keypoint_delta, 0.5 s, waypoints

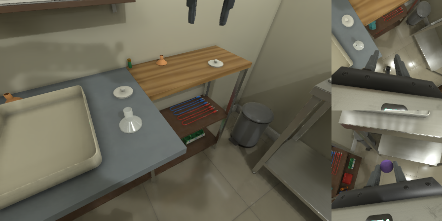R 683 274 191, 34 82 46, 81 0 -59, 34. L 72 60 303, 9 93 36, 97 0 -24, 42. Base. Head 15 43. Camera 393, 0 68 73, 100 0 0

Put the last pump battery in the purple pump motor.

R499501500509499494493499506 L499500500501500500501500500 B579494417
